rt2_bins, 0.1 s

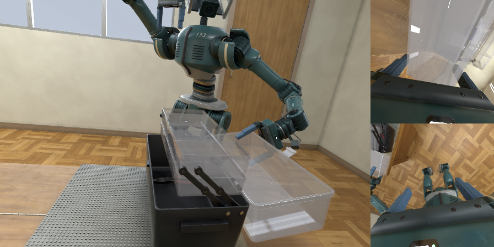R 289 12 505, 0 0 -100, 0 -100 0, 110. L 332 466 105, 64 -52 -56, 44 -35 83, 110. Camera 1053 739 401, -76 -58 -29, -63 77 11

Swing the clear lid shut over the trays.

0 128 128 128 128 128 128 0 128 128 130 130 130 128 0
